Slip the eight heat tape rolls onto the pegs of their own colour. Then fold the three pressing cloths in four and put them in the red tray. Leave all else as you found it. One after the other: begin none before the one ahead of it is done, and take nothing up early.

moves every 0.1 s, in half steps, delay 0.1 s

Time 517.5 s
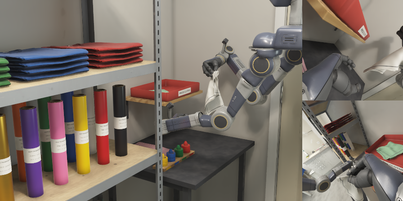C513 R574572725502547412400500498000t514537625i524548625m505550627r490543556l478542551e633604729 L549630717594514531532501405049t515485624i524421626m506421625r490460566l479461559e575608642

hold
hold
hold
hold
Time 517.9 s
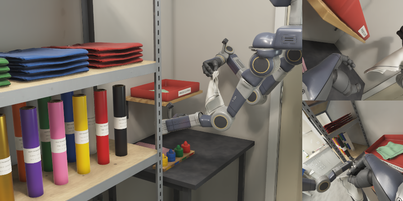C513 R574572725502547412400500498000t514537625i524548625m505550627r490543556l478542551e633604729 L549630717594514531532501405049t515485624i524421626m506421625r490460566l479461559e575608642

hold
hold
hold
hold
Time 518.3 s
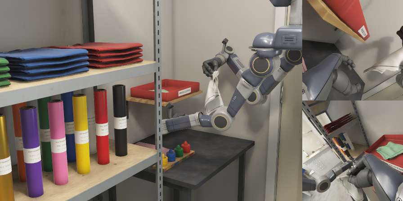C513 R574572725502547412400500498000t514537625i524548625m505550627r490543556l478542551e633604729 L549630717594514531532501405049t515485624i524421626m506421625r490460566l479461559e575608642

hold
hold
hold
hold
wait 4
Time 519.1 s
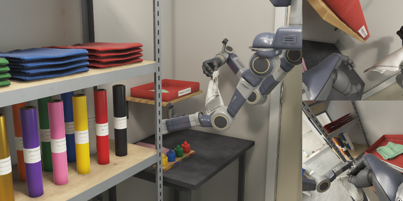C513 R574572725502547412400500498000t514537625i524548625m505550627r490543556l478542551e633604729 L549630717594514531532501405049t515485624i524421626m506421625r490460566l479461559e575608642

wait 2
L508496504500498500500t500499500m500501500
L514494507500494500500
L521492509500490498500
L525490511500486498500
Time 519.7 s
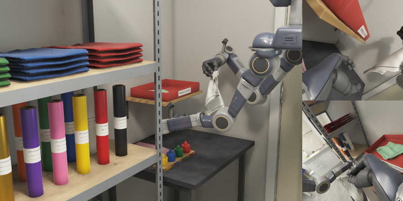C513 R574572725502547412400500498000t514537625i524548625m505550627r490543556l478542551e633604729 L550629719593514534534501406048t515485624i524421626m506422625r490460566l479461559e579611641

L525490513502484498500
L525490514502486498500
L525490516502486498500
L525490518502486498500
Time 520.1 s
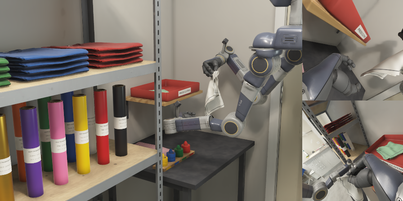C513 R574572725502547412400500498000t514537625i524548625m505550627r490543556l478542551e633604729 L555627722589512544544501410048t515485624i524421626m506422625r490460566l479461559e589616638

L531492520502486498500
L535492522500488498500
L537496522500492500500
L535498520
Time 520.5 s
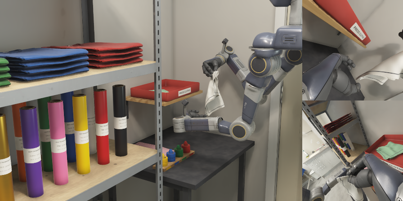C513 R574572725502547412400500498000t514537625i524548625m505550627r490543556l478542551e633604729 L562626727585511552552500415048t515485624i524421626m506422625r490460566l479461559e597618634

L533500518500496500500
L527500516
L521502513
L517500511
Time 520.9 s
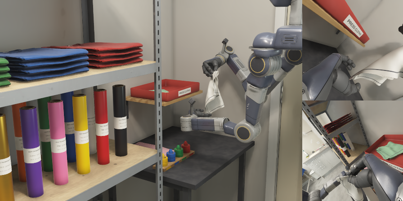C513 R574572725502547412400500498000t514537625i524548625m505550627r490543556l478542551e633604729 L568626731583511554554500416048t515485624i524421626m506422625r490460566l479461559e600619633

L510500505
L504500500500498500500
hold
L502498498
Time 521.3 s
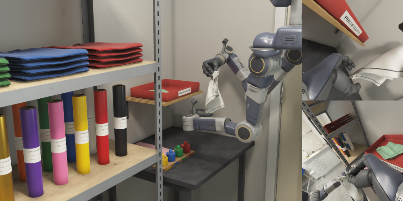C513 R574572725502547412400500498000t514537625i524548625m505550627r490543556l478542551e633604729 L570626732583511555555500416048t515485624i524421626m506422625r490460566l479461559e601619632

hold
L502494498
L504488498
L506484496
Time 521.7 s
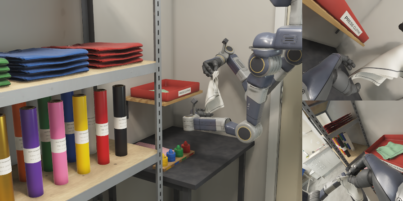C513 R574572725502547412400500498000t514537625i524548625m505550627r490543556l478542551e633604729 L570626732583511555555500417048t515485624i524421626m506422625r490460566l479461559e601619632

L506484496
L504488496
hold
L502498498
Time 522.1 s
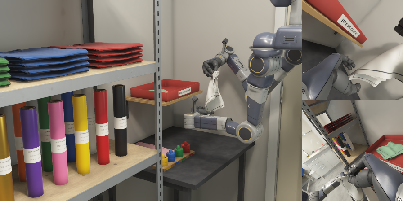C513 R574572725502547412400500498000t514537625i524548625m505550627r490543556l478542551e633604729 L570623732583511555555500417048t515485624i524421626m506422625r490460566l479461559e601620631

hold
Lt500499500i500502500m500501500
Lt500495500i500506500m500505500
Lm500505500
Lt500496500i500506500m500505500
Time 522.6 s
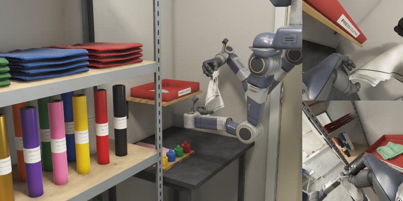C513 R574572725502547412400500498000t514537625i524548625m505550627r490543556l478542551e633604729 L570623732583511555555500416040t515481624i524426626m506426625r490460566l479461559e601620631

Lt500497500i500506500m500505500
Lt500497500i500506500m500505500
Lt500496500i500506500m500505500
Lt500496500i500506500m500505500
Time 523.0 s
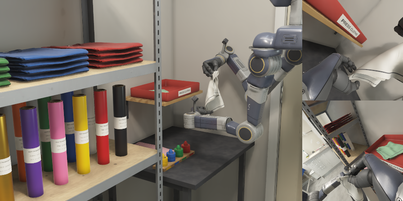C513 R574572725502547412400500498000t514537625i524548625m505550627r490543556l478542551e633604729 L570623732583511555555500417029t515477624i524433626m506432626r490460566l479461559e601620631

Lt500496500i500506500m500505500
Lt500496500i500507500m500506500
Lt500496500i500507500m500506500
Lt500496500i500507499m500506499
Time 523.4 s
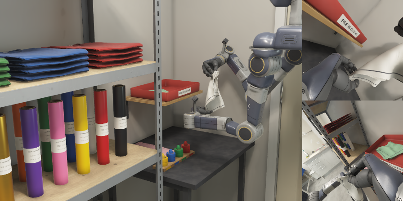C513 R574572725502547412400500498000t514537625i524548625m505550627r490543556l478542551e633604729 L570623732583511555555500417017t515473624i524442626m506439626r490460566l479461559e601620631

Lt500496500i500507499m500506499
Lt500495500i500506500m500505500
Lt499495500i500505500m500504500
Lt499495500i500506499m500504500
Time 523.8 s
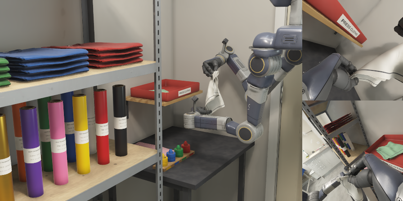C513 R574572725502547412400500498000t514537625i524548625m505550627r490543556l478542551e633604729 L570623732583511555555500417005t515467624i524449626m506446625r490460566l479461559e601620631

Lt500495500m500505500
Lt500495500m500505500
Lt500493500m500505500
Lt500495499m500503499
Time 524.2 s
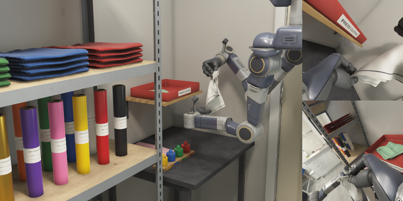C513 R574572725502547412400500498000t514537625i524548625m505550627r490543556l478542551e633604729 L570623732583511555555500416000t515465626i525451625m507449627r490460566l479461559e601620631

Lt501487496i497506498m499506497r500500499l500500499
Lt502479492i496510496m498511494r500500497l500500498
Lt503473490i495512495m498513493l501500497
Lr500500497l501499497
